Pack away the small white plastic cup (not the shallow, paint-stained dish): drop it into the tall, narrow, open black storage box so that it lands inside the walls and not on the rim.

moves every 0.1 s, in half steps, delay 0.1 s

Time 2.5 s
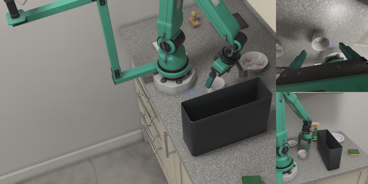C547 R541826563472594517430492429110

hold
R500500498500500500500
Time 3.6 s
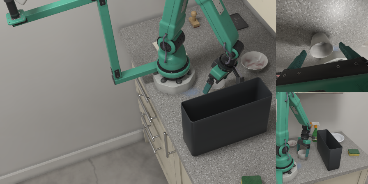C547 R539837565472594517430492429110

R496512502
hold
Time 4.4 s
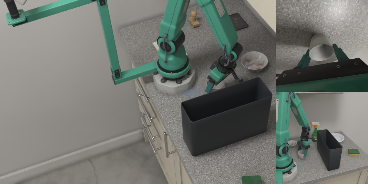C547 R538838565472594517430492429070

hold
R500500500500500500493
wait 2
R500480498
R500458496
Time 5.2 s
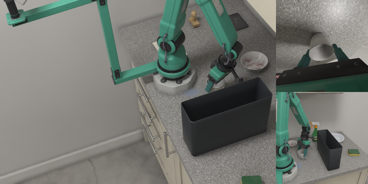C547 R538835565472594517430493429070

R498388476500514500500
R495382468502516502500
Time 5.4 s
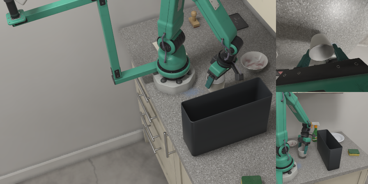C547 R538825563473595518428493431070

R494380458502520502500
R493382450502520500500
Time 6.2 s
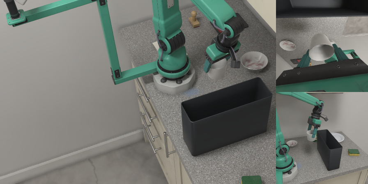C547 R537787541480594526412495452070

R523472385500524502500
R524490389500520502500
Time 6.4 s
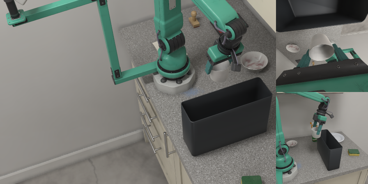C547 R538782531482595527409494459070

R521502408500516502500
R515506430498510500500
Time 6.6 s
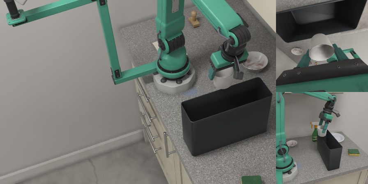C547 R540781521483594529407494465070

R508506459498506500500
hold
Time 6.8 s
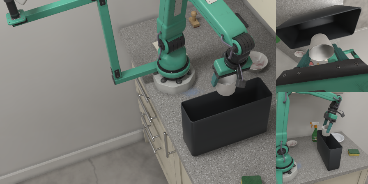C547 R542782515484594529406493468070

hold
hold
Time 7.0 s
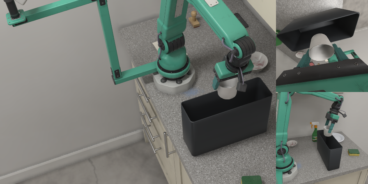C547 R542782514484594529405493468070

hold
R500518500
R500538498
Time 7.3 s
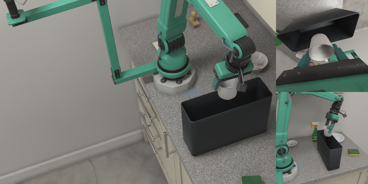C547 R542782514484594529405493468070

R500562498
R500576498
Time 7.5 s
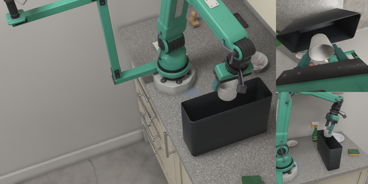C547 R542786514484594529405493468070

R500586500
R500586500
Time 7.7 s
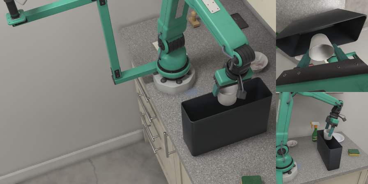C547 R542793514484594529405493468070

R500582500
R500574500
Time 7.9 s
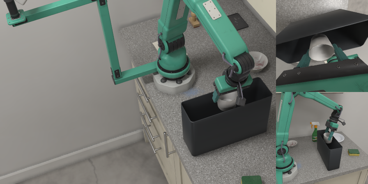C547 R542801514484594529405493468070

R500558500
R500542500
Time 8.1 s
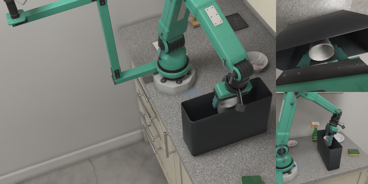C547 R542808514484594529405493468070

R500522500
R500510500
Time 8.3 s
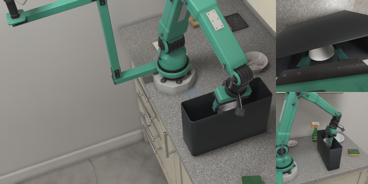C547 R542811514484594529405493468070

hold
hold
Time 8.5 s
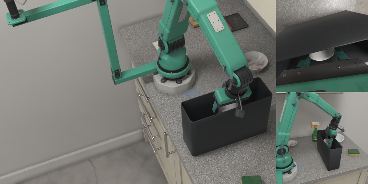C547 R542812514484594529405493468070

hold
R500500500500500500540
hold
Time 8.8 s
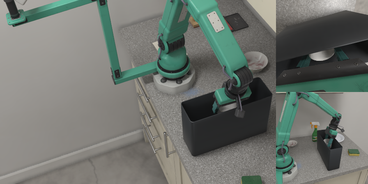C547 R542812514484594529405493468070

hold
hold
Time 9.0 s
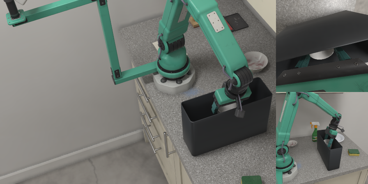C547 R542812514484594529405493468098

hold
hold
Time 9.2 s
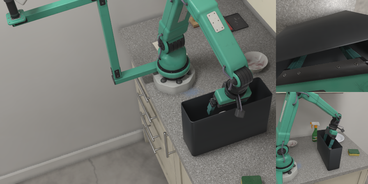C547 R542812514484594529405493468110

R500488500
R500470500
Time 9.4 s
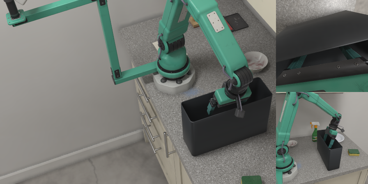C547 R542811514484594529405493468110

R500442500
R500414500
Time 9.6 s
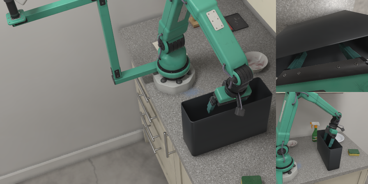C547 R542807514484594529405493468110

R500392500
R500384500
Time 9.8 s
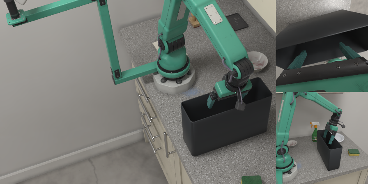C547 R542798514484595529405494468110

R500394500
R500416500
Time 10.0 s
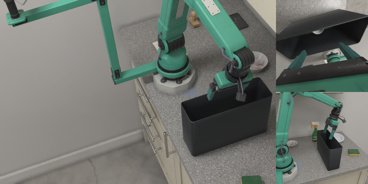C547 R542788514484595528405494468110

R500444500
R500472500
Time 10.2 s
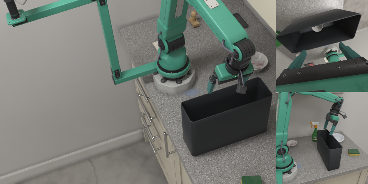C547 R542782514484595528405494468110

hold
hold
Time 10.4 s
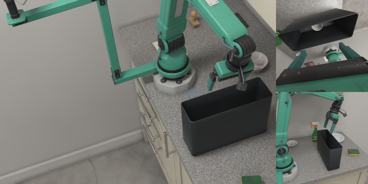C547 R542781514484594529405493468110

hold
hold
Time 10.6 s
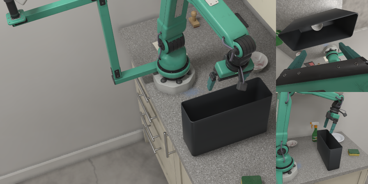C547 R542781514484594529405493468110

hold
hold
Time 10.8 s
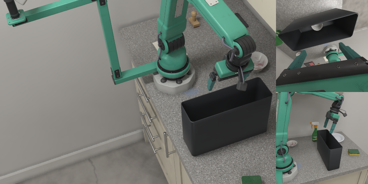C547 R542781514484594529405493468110

hold
hold
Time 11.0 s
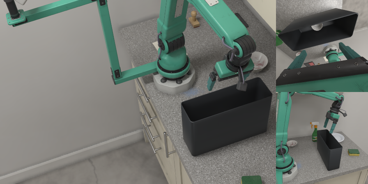C547 R542781514484594529405493468110

hold
hold
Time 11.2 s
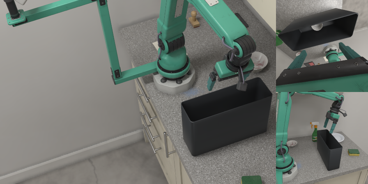C547 R542781514484594529405493468110

done
